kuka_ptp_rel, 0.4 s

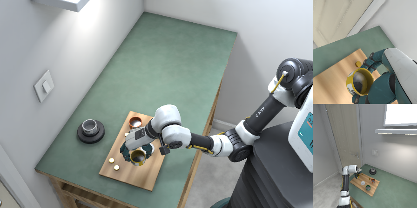R joints 24 -3 107 -12 -94 10, 521 -246 91, 0 0 -100, 97 -25 0, 48, tips 15 13 124, 24 77 125, 6 76 125, -10 43 56, -22 42 51. Torso joints 388. Base. Camera 661 352 1103, -21 -61 -76, -95 32 1

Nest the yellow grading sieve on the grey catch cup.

PTP_REL {A1 1.28, A2 2.48, A3 -1.62, A4 2.43, A5 0.20, A6 0.79}
GRIP(33.6)
